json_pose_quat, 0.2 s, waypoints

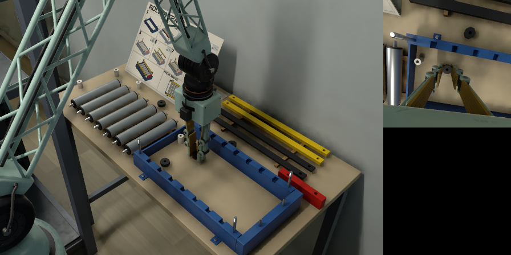R 651 25 28, 0 0 -100, 5 -100 0, 29. Camera -42 -694 990, 52 55 -65, 73 -68 0
{"arm": {"position": [0.651, 0.025, 0.028], "rotation": [0.001, -1.000, -0.026, 0.002], "gripper": 0.029}}

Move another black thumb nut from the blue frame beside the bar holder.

{"arm": {"position": [0.652, 0.025, 0.028], "gripper": 0.020}}
